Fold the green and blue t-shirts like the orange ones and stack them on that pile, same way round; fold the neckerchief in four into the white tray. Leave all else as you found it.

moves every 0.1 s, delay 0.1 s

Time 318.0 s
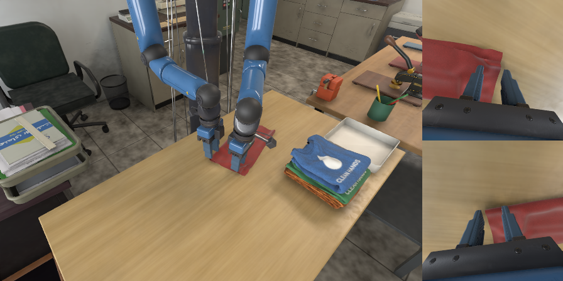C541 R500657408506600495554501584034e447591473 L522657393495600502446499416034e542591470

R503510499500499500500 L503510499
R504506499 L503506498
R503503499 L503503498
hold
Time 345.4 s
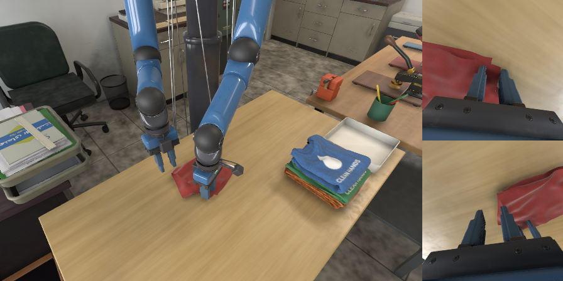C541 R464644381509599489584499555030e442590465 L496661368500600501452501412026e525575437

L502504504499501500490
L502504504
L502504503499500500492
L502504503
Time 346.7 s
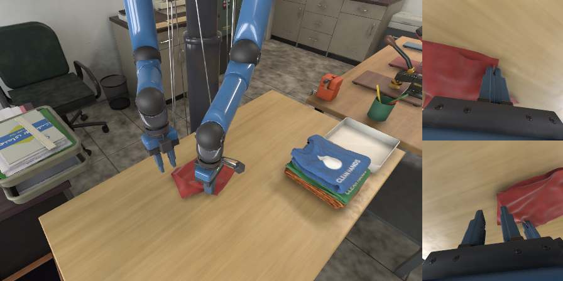C541 R464645381509599489584498554030e442590465 L498661371500600500452500412002e527578441

R503501496501501501500 L505479507498497499500
R504501495501502501497 L507478511498493499500
R506501494502503501500 L509478514499489499500
R508502492502503502500 L512478519499488499500
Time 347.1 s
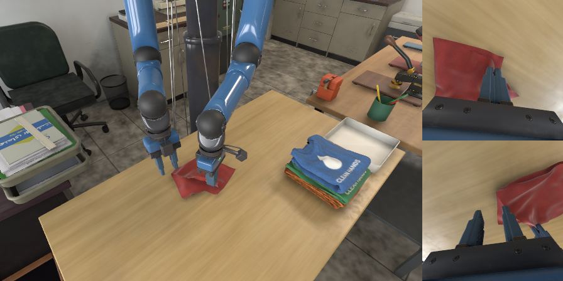C541 R465645379508599491585498552035e443589462 L500653374502600496458498409002e529582449

R509502490502503502500 L515478523498488499500
R510502489502503502500 L517479526498488499500
R511502489502503501500 L517481527499489499500
R510502491502503501500 L515485524500491499500
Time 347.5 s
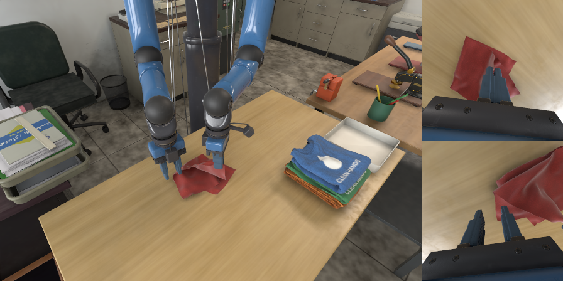C541 R469646375504600494588499548032e445587455 L506643383504600494475495403002e534588461

R507501493 L511489518500494499500
R503500496 L506494510500497499500
hold
hold
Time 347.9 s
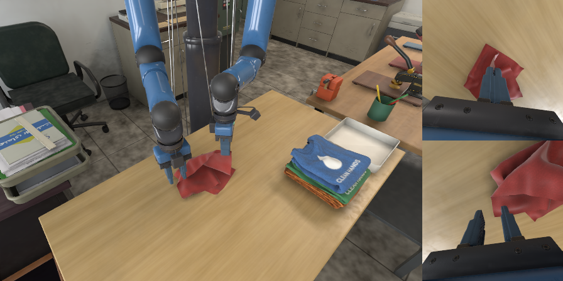C541 R472647371503600496589499546032e447585450 L511638391505600493484494401002e537590468

hold
hold
hold
R504506496501500501500
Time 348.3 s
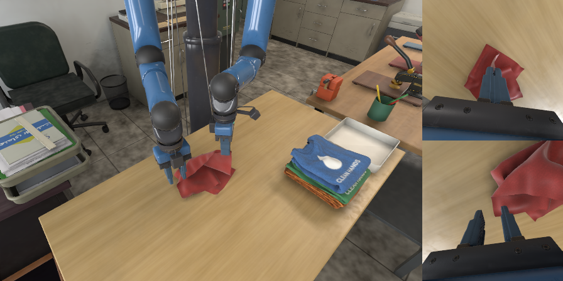C541 R472647371503600496589499546032e447585450 L511638391506600494484495401002e537590468

R508513492502500501503
R510517491502500502500
R510519491502500502500
R507518494501500501495
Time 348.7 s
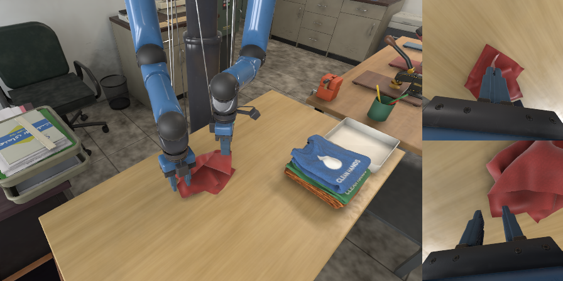C541 R476653368501600499589500546035e450582445 L511638391506600494484495401002e537590468

R504515498501500501500
R502513500
R501510500
R500508500
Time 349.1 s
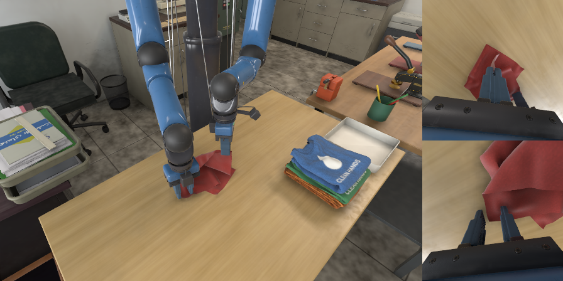C541 R477660367500600500589500546030e453579440 L511638391506600494484495401002e537590468

R500505500
hold
R500502500
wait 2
R501502501500500500494
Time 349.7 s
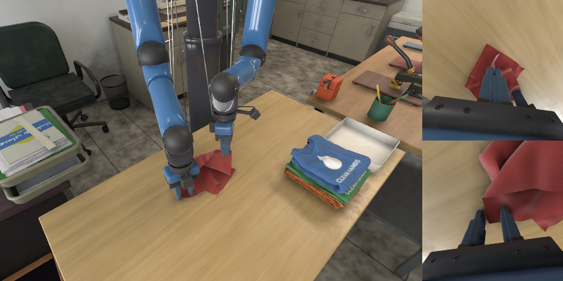C541 R477661367500600500589500546030e453578439 L511638391506600494484494401002e537590468

R502502502500500500488
R503502502
R503502502500500500483
R502502502
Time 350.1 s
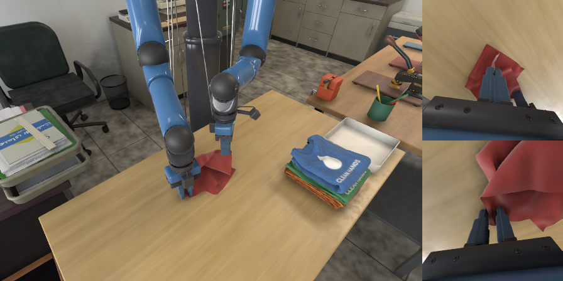C541 R478661367500600500589500546012e453578439 L511638391506600494484495401002e537590468

R502502502500500501495
R502502502
R501502502500500500495
R502502502
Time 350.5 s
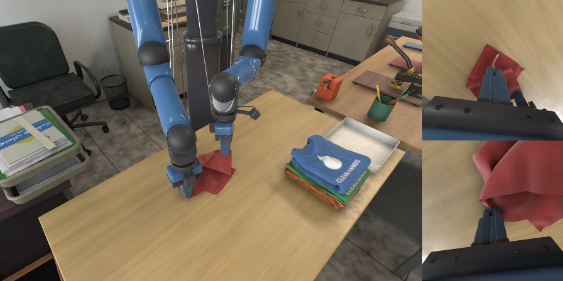C541 R479661368500600500589500546002e454579439 L511638391506600494484495401002e537590468

R502502503
hold
hold
hold
R500493501500502500500 L502499501499497502500
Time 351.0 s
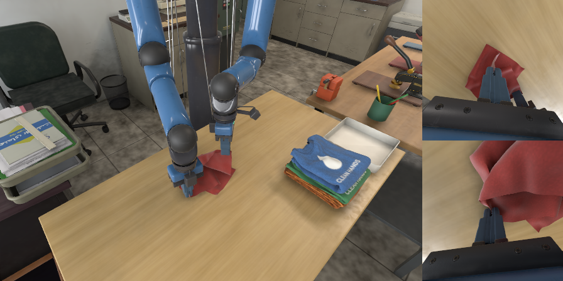C541 R480661368500600499589500546002e454579440 L511638391506600494484495401002e537590468

R501484501498504499500 L504497503498494503500
R502475500497506498500 L505495505498492504500
R503470499496508497500 L507493506497491504500
R504469498496510497500 L509491506496490504500
